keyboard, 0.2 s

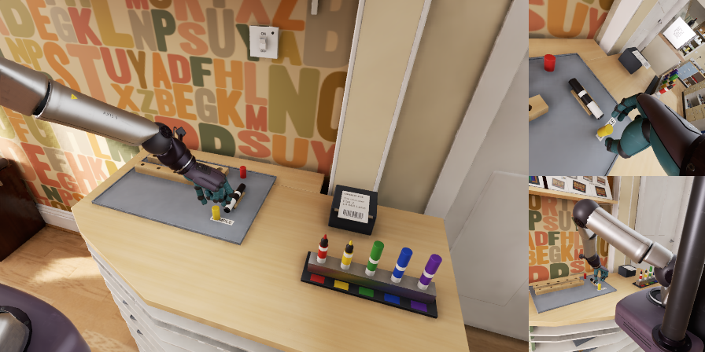R -138 570 657, 0 100 0, 100 0 0, 39, tips 15 20 124, 24 74 126, 7 74 125, -10 40 66, -22 39 59. Base. Camera 643, 0 59 80, 100 0 0

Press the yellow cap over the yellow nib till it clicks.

> x1
